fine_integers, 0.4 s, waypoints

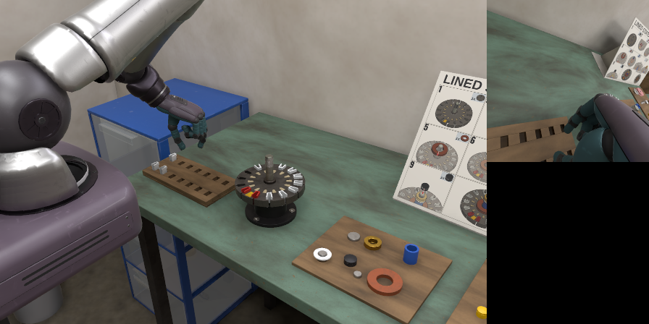R 493 212 115, 0 -1 -100, 74 -67 0, 16, tips 15 25 124, 15 69 126, 7 44 74, -10 40 66, -21 39 59. Base. Camera -128 -538 592, 64 60 -48, 66 -75 -6
49286,21188,11520,28674,12658,-106,1585,1503,2522,12407,1499,6851,12557,661,4363,7372,-973,4026,6599,-2140,3933,5915,0,0,0

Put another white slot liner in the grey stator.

47302,28087,8930,24171,20079,-51,1582,1517,2510,12402,1510,6873,12512,656,4374,7395,-973,4023,6583,-2103,3938,5902,4,4,0
